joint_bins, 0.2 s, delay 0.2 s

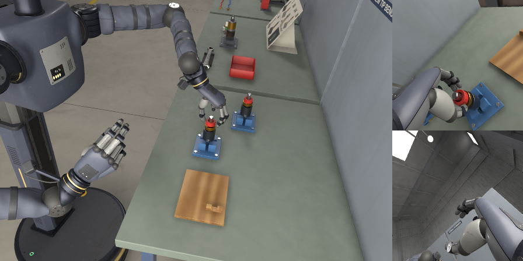R joints 19 73 -50 117 -127 -59 -108, 428 -203 305, 10 95 30, 68 -28 67, 62, tips 15 8 124, 23 85 125, 6 85 125, -10 40 66, -22 39 59. L joints 91 44 -100 106 53 -65 71, 587 166 131, 0 0 -100, -100 2 0, 38, tips 15 -21 124, 23 -74 125, 6 -73 126, -10 -40 66, -21 -39 60. Torso joints 734. Base. Camera 774 -728 797, -20 76 -62, 94 32 8

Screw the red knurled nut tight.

127 128 128 129 128 128 127 165 128 128 128 128 128 128 128 128 128 128 128 128 128 128 128 123 114 133 117 132 96 168 79 128 125 128 128 131 128 128 133 127 128 128 128 128 128 128 130 128 128 128
